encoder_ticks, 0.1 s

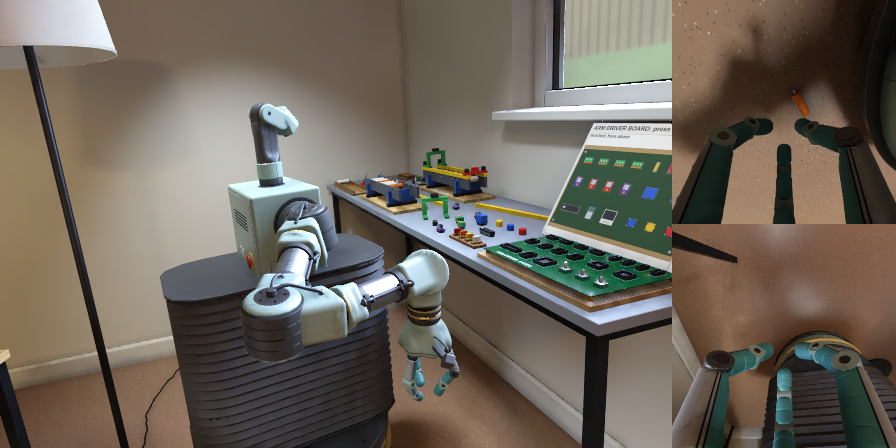R joints 101 125 -103 136 -129 110 14, 140 -491 562, 1 7 -100, -78 62 3, 30, tips 0 -23 147, 20 12 147, -20 12 147. L joints 30 50 -105 89 -161 45 -44, 214 335 141, -1 0 -100, -30 -95 0, 29, tips 0 23 147, 20 -12 147, -19 -11 147. Torso joints 11. Base. Camera -284 -1161 1093, 37 90 -24, 91 -40 -10
3198,3473,874,3592,581,3296,2210,30,0,-23,147,20,12,147,-20,12,147,2391,2620,853,3060,216,2559,1546,29,0,23,147,20,-12,147,-19,-11,147,11,0,0,2048

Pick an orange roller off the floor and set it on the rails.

3198,3473,873,3592,580,3295,2210,30,0,-23,147,19,12,146,-20,12,147,2294,2543,903,2912,194,2480,1562,29,0,23,147,20,-12,147,-20,-11,147,11,0,0,2048
